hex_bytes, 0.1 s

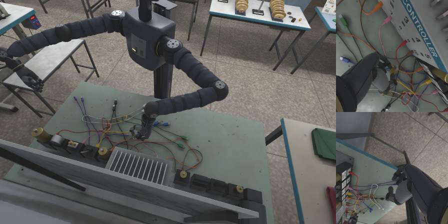R -681 709 621, 84 34 -41, -31 94 15, 10, tips 18 29 107, 18 65 108, 6 43 74, -10 41 66, -22 40 59. L -141 763 377, -81 58 7, -55 -80 25, 5, tips 17 -33 107, 19 -60 109, 7 -45 63, -11 -43 56, -22 -42 51. Base. Camera 862, 4 82 57, 100 -5 0

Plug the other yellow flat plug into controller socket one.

800800800800800800E3E8008008008008008008008008008008008008008008007FC80C7FE7768167C7FFF800800800800800800800800800800800800800800800800800800
